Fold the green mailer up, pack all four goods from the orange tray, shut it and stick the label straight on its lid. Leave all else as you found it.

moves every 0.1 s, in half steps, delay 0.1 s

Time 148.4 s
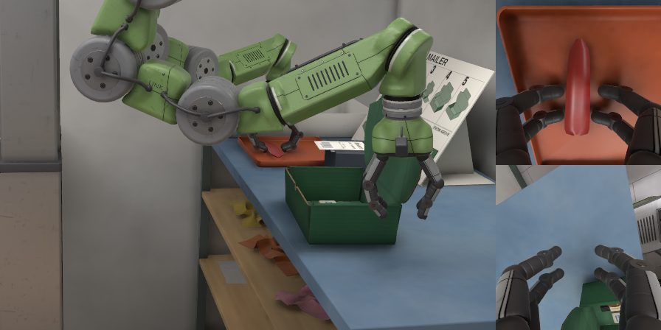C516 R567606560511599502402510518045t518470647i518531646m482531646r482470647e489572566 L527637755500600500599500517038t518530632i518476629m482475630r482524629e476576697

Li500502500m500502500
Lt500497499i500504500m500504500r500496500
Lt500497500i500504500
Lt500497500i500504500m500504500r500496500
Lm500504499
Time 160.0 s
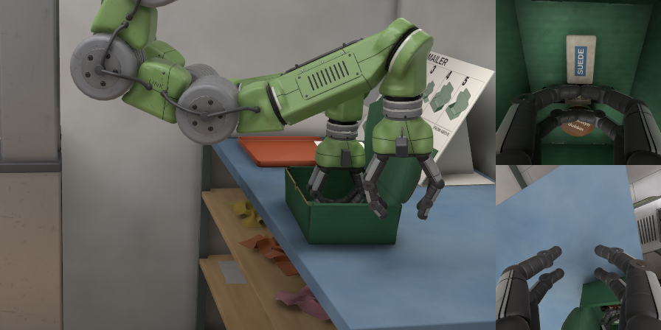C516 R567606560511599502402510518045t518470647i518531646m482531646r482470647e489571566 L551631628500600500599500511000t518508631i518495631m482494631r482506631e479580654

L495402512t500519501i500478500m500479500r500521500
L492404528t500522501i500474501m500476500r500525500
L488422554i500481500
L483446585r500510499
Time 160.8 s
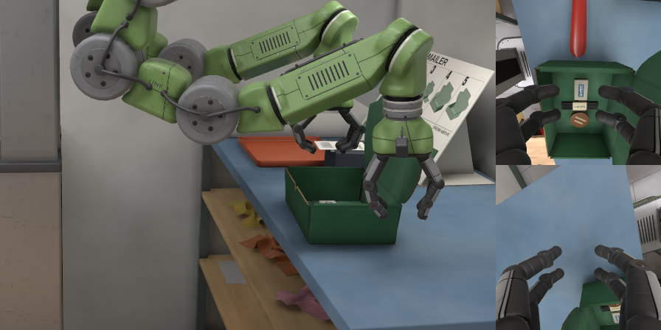C516 R567606560511599502402510518045t518470647i518531646m482531646r482470647e489571566 L546608656501600499599499511047t518532632i518469631m482469631r482531630e472569663

L477510614
L481522613
L486524588
L492514547
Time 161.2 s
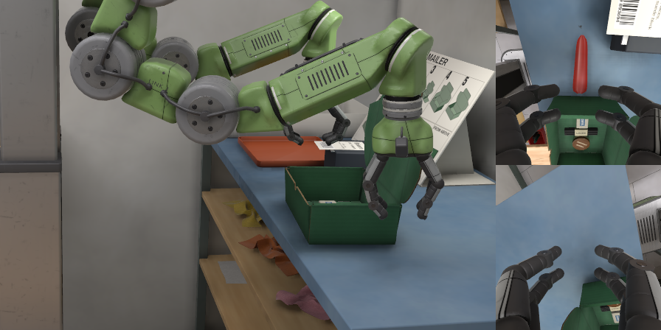C516 R567606560511599502402510518045t518470647i518531646m482531646r482470647e489571566 L542611677500600499599500511047t518532631i518469631m482469631r482531630e468570668

hold
hold
hold
hold
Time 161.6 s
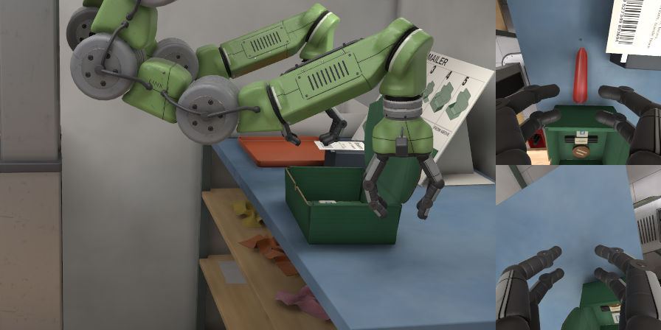C516 R567606560511599502402510518045t518470647i518531646m482531646r482470647e489571566 L542612679500600500599500511047t518532631i518469631m482469631r482531630e468570669

hold
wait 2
L501532496500502500500
L503566489
L506584486500502500500
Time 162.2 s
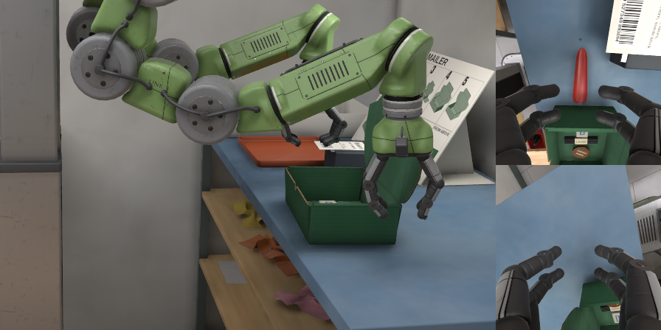C516 R567606560511599502402510518045t518470647i518531646m482531646r482470647e489571566 L542617678500600500599500510047t518532631i518469631m482469631r482531630e468574668

L507580487
L504566492499502498500
L499550496
L497532499
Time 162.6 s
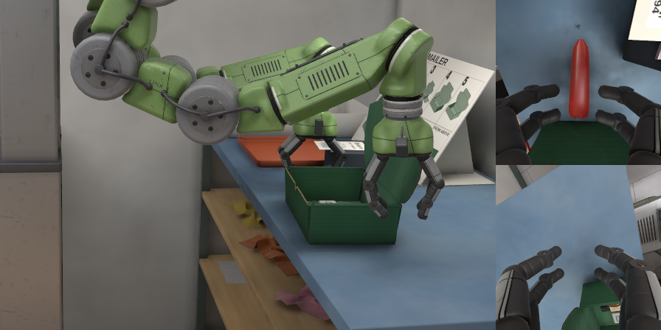C516 R567606560511599502402510518045t518470647i518531646m482531646r482470647e489571566 L543632676499600499600501509047t518532631i518469631m482469631r482531630e467580668

L498520501
L498516501
L498516501
hold
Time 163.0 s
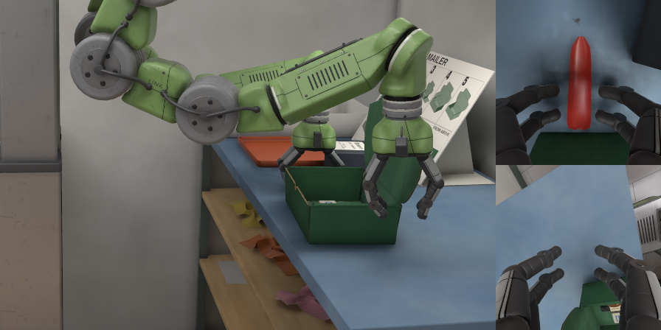C516 R567606560511599502402510518045t518470647i518531646m482531646r482470647e489571566 L543637676500600499600500509047t518532631i518469631m482469631r482531630e467582668

hold
hold
hold
L498500501
L498502501
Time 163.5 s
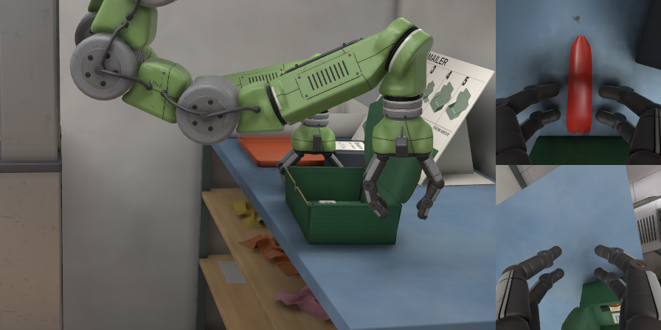C516 R567606560511599502402510518045t518470647i518531646m482531646r482470647e489571566 L543638676500600499600500509047t518532631i518469631m482469631r482531630e467582668

hold
L498502501
hold
L497502499
Li500499500
Lm500499500
L498502501
hold
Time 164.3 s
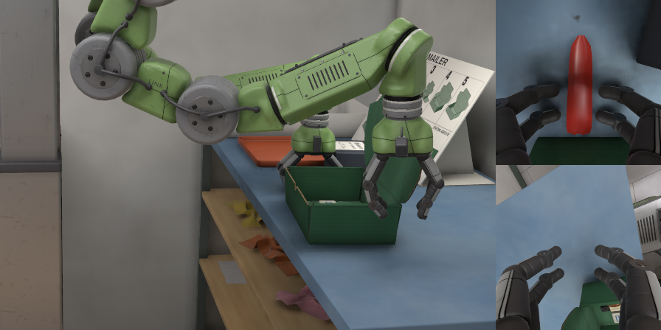C516 R567606560511599502402510518045t518470647i518531646m482531646r482470647e489571566 L543638676500600499600500509047t518532631i518469630m482469630r482531630e467583668

hold
Lt500496500i500505500m500505500r500495500
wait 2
Lt500495500i500505500m500505500r500495500
Li500505500m500505500r500495500
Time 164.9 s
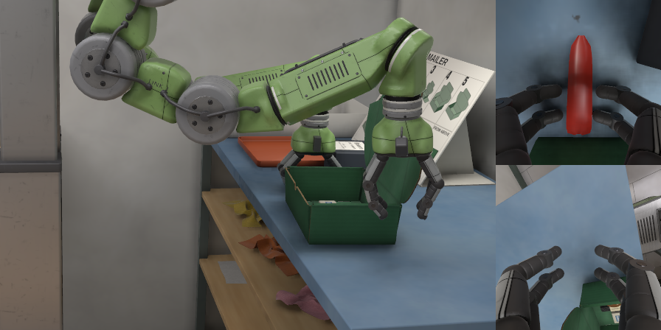C516 R567606560511599502402510518045t518470647i518531646m482531646r482470647e489571566 L543638676500600499600500509039t518528631i518473630m482473630r482527630e467583668

Lm500505500r500495500
Lt500497500i500504500m500505500r500495500
Li500504500m500499500r500501500
Lt500497500i500504500m500499500r500501500
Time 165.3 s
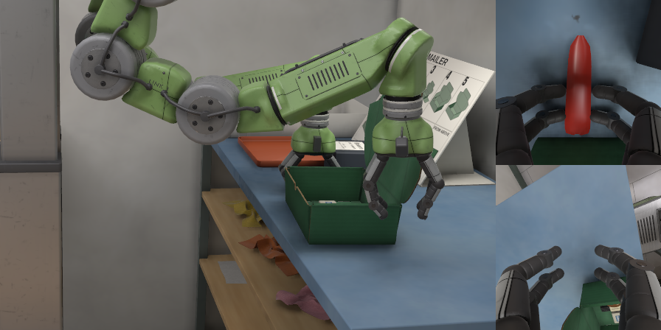C516 R567606560511599502402510518045t518470647i518531646m482531646r482470647e489571566 L543638676500600499600500509030t518523631i518478630m482477631r482523631e467583668

Lt500497500i500505501
Lt500499500i500499500
Lt500500499i500502499m500504499r500496499
Lt500499498i500503498r500495498
Lt500499499i500504499m500505499
L498498501m500503499r500496499
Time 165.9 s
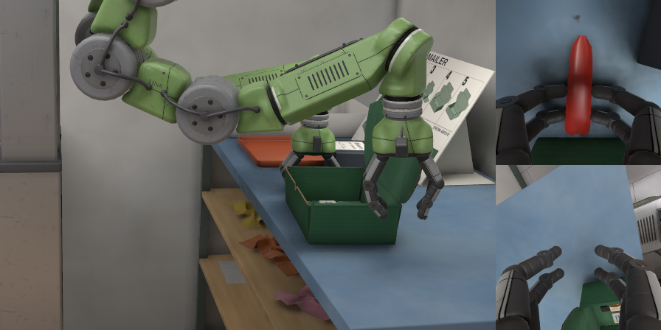C516 R567606560511599502402510518045t518470647i518531646m482531646r482470647e489571566 L543638676500600499600500509026t518522630i518480630m482477630r482523630e467583668

L498496501
L498492501
L498486501
L498482501
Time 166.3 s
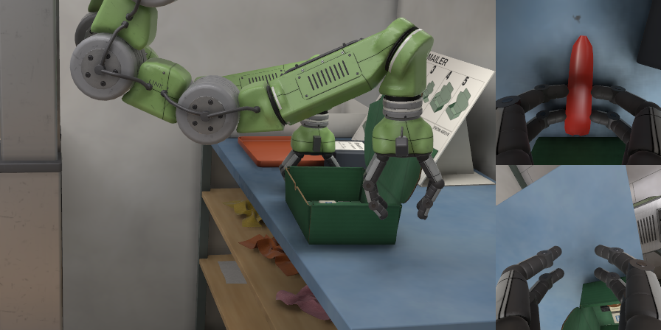C516 R567606560511599502402510518045t518470647i518531646m482531646r482470647e489571566 L543637676500600499600500509026t518522630i518480630m482477630r482523630e467582668

L500482500
L499484498
L500484500
L498486501
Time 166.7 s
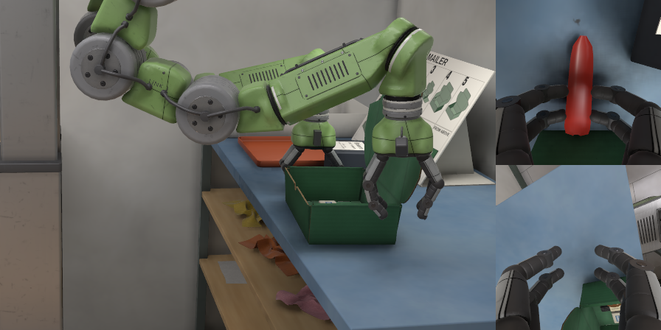C516 R567606560511599502402510518045t518470647i518531646m482531646r482470647e489571566 L543634676500600499600500509026t518522630i518480630m482477630r482523630e467581668

hold
hold
hold
L498488501
L499478503502500499500
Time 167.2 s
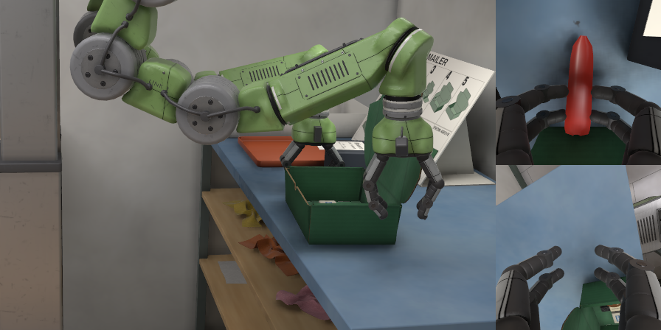C516 R567606560511599502402510518045t518470647i518531646m482531646r482470647e489571566 L543633676500600499600500509026t518522630i518480630m482477630r482523630e467580668

L499472504
L499470504501498502500
L499456503
L498440501
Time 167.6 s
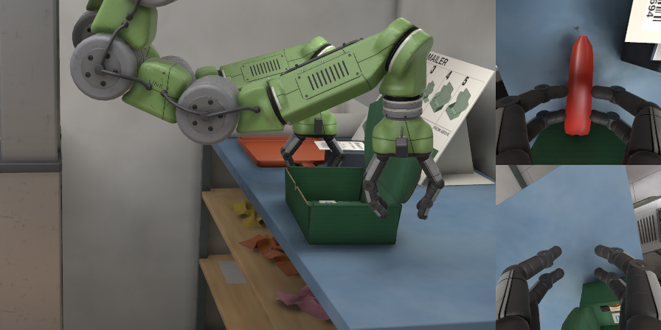C516 R567606560511599502402510518045t518470647i518531646m482531646r482470647e489571566 L543627677500600500600500510026t518522630i518480630m482477630r482523630e468577668

L499434496
L500440487
L504456472
L505472455
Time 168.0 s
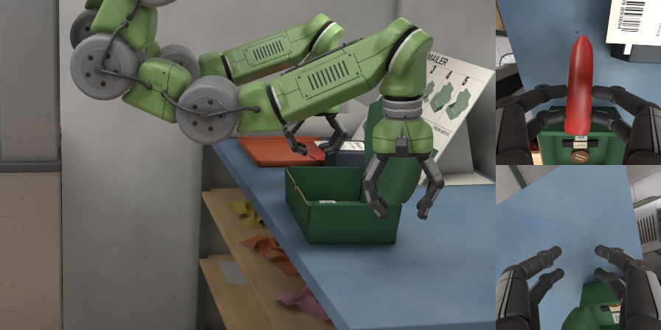C516 R567606560511599502402510518045t518470647i518531646m482531646r482470647e489571566 L544614675500600500600500510026t518522630i518480630m482477630r482523630e470571668

L509484441500498500500
L511492434
L510496432
L508498432
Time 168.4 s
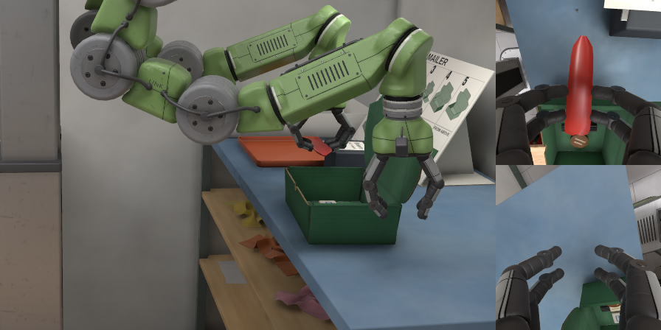C516 R567606560511599502402510518045t518470647i518531646m482531646r482470647e489571566 L546611663500600501599500511026t518522630i518480630m482477630r482523630e472571664

L508498431
L508500431
L508500432
L508500432
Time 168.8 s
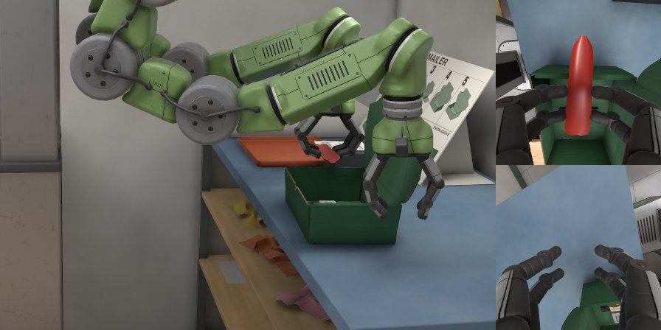C516 R567606560511599502402510518045t518470647i518531646m482531646r482470647e489571566 L548612648500600501599500511026t518522630i518480630m482477630r482523630e476571660

L508500432
L508502432
L506508439
L505516448
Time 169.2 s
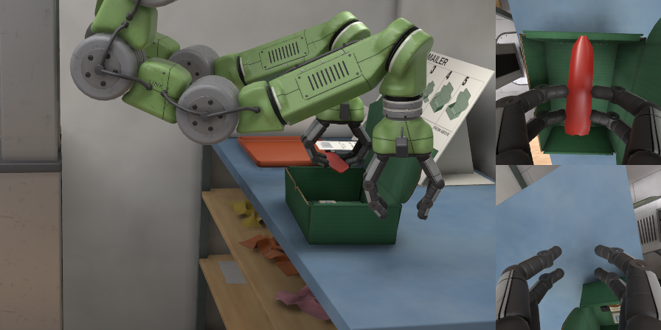C516 R567606560511599502402510518045t518470647i518531646m482531646r482470647e489571566 L550612634500600501599500511026t518522630i518480630m482477630r482523630e480572655

L502534466
L501550483
L499562496
L498564501
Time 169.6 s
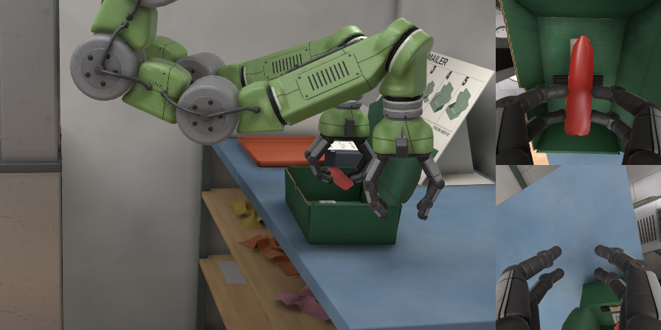C516 R567606560511599502402510518045t518470647i518531646m482531646r482470647e489571566 L551620628499600501599501511026t518522630i518480630m482477630r482523630e481577653

L497556503
L499540503t500499500i500504498
L499528503
L496520501
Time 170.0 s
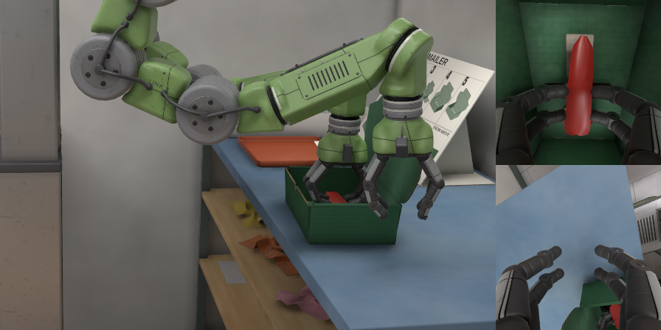C516 R567606560511599502402510518045t518470647i518531646m482531646r482470647e489571566 L551631628499600500599501511026t518522630i518481630m482477630r482523630e480581654

hold
hold
hold
Rt500503500i500497500m500498500r500503500 Li500502499r500497499
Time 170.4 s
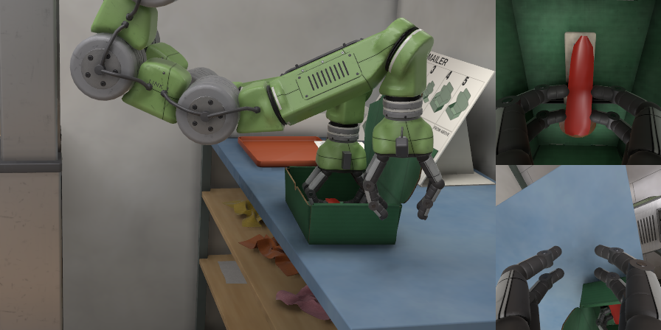C516 R567606560511599502402510518045t518470647i518531646m482531646r482470647e489571566 L551633628500600500599500511026t518522630i518481630m482477630r482523630e480582654

Rt500505500i500495500m500496500r500505500 Lt500499500i500501500m500501500r500499500
Rt500505500m500496500r500505500 Lt500501500i500499500m500499500r500501500
Rt500505500i500495500m500496500r500505500 L498500501500498500500t500502500i500499500m500498500r500501500
Ri500496500m500496500 Lt500503500i500498500m500498500r500502500
Rm500496500 Lt500503500i500497500m500497500r500503500
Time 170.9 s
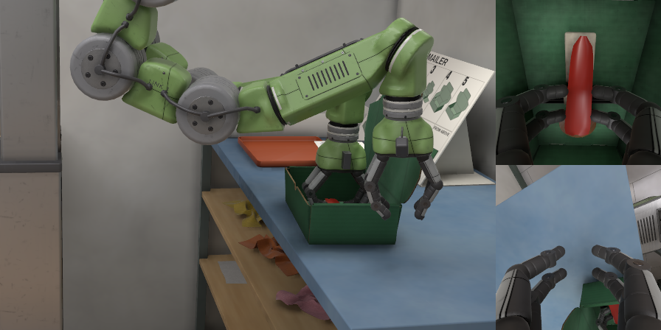C516 R567606560511599502402510518033t518476647i518525646m482527646r482476647e489571566 L551633628500600500599500512028t518524631i518479630m482476630r482524631e480582654

Rt500505499i500493498m500493499r500508498 Lt500505500i500492500m500494500r500506500
Rt500500501i500499500m500498500r500501500 L499498503t500505500i500491500m500495500
Rt500499500r500499500
hold
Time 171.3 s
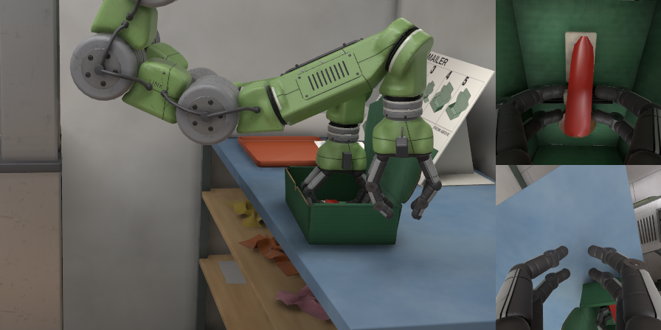C516 R567606560511599502402510518026t518479647i518521646m482522646r482480646e489571566 L551633628500600500599500512041t518529631i518472630m482471630r482529631e480582654

L498496501
L498478501
L498456501
Ri500501500 L498436501
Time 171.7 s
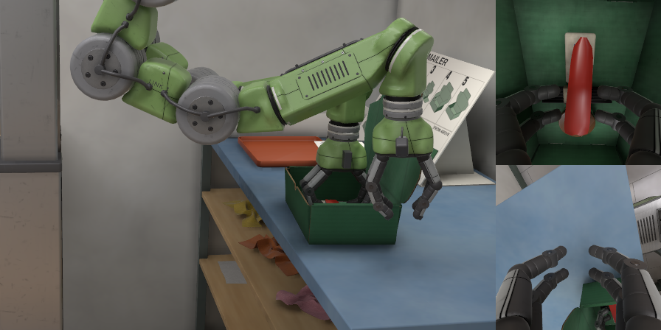C516 R567606560511599502402510518029t518477646i518522646m482523646r482477646e489571566 L551630628500600500599500512045t518530631i518470630m482470630r482530631e480581654

R501494502 L498426501
R511470509499500496500 L498420501
R526446515500498494500 L496422508
R531432518500498492500 L493430538500498500500
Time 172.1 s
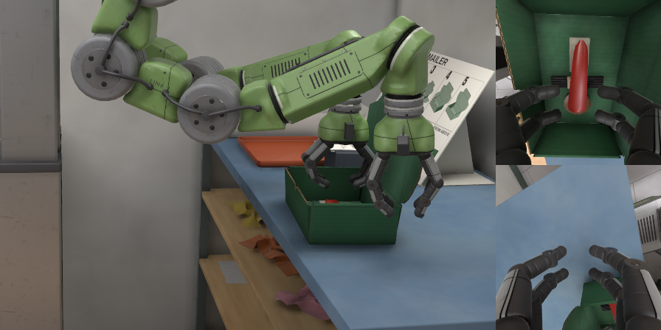C516 R569602561512599502402512518030t518477646i518523646m482523646r482477646e491568567 L551615628500600500599500512045t518530631i518470630m482470630r482530631e482573653

R533430519500498492500 L492442574500492500500
R532430521500496492500 L492456595500478500500
R534430521500498492500e539468503 L494466600500464500500
R533432519500498492500e540474502 L496478602499452498500
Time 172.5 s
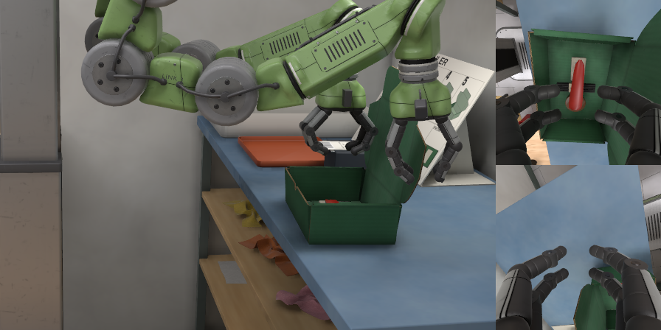C516 R577588564517598502403517516030t518477646i518523646m482523646r482477646e498561567 L550604642501600500598499522045t518530631i518470630m482470630r482530631e478567659

R533432517500498492500e539472504 L499484603499446498500
R533432517501498491500 L499488603499442498500
R530436516501498491500 L500486601499442496500
R518460511 L498488601499442496500
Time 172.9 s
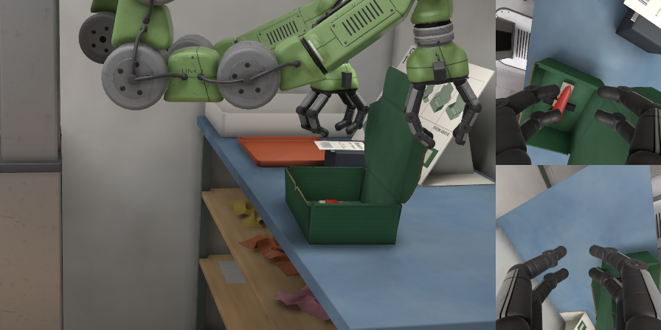C516 R584574568523597503404522515030t518477646i518523646m482523646r482477646e506554568 L550601663503600499582498557045t518530631i518470630m482470630r482530631e477567666

R504482505 L498486599499442496500
L500486599499442496500
L500486599501442496500
L500486599501442496500
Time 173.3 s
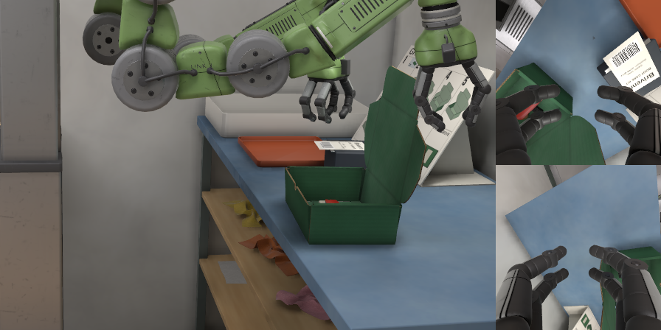C516 R586571569524597503404523515030t518477646i518523646m482523646r482477646e506553568 L550598684507600499551497586045t518530631i518470630m482470630r482530631e478568672

L500486592499446496500
L498492559499466498500
L499496523
hold
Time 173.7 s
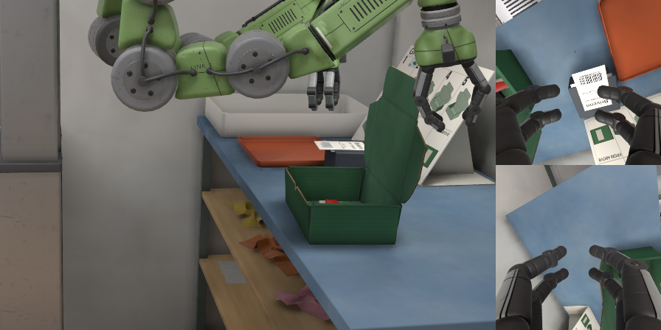C516 R586571569524597503404523515030t518477646i518523646m482523646r482477646e506553568 L551596700508600501523498597045t518530631i518470630m482470630r482530631e480568677

L497498497502500499500
L497498497
hold
Lt500505506i500495506m500494506r500505506
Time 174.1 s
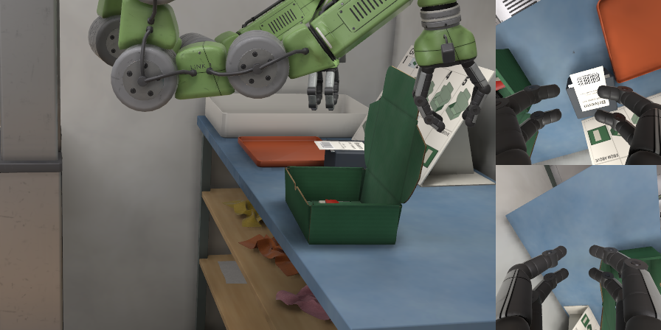C516 R586571569524597503404524515030t518477646i518523646m482523646r482477646e506553568 L551596699509600501522497597045t518530631i518470630m482470630r482530631e480568676

Lt500514512i500481514m500481514r500519514
Lt500530516i500466516m500466516r500534516
Lt500534511i500463510m500463510r500537510
Lt500526505m500475503r500525503
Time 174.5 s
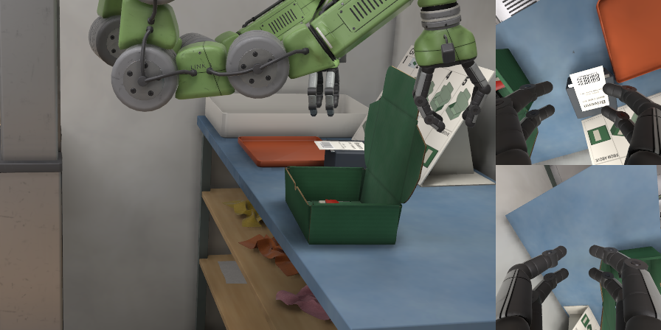C516 R586571569524597503404523515030t518477646i518523646m482523646r482477646e506553568 L551596700509600501522497597091t519551646i518445646m482445646r482555646e480568676

Lt500516500i500488500m500488500r500512500
Lt500507499
Lm500499500r500501500
B499500500
